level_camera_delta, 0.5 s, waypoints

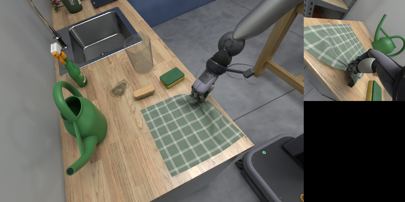R 99 494 324, 0 100 0, -85 0 -53, 0, tips 12 35 106, 18 41 105, 3 39 106, -11 38 102. Camera 543, -15 82 56, 98 18 0

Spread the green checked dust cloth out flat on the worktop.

R499493499500500500500t506539477i498479488m502489493r500500500
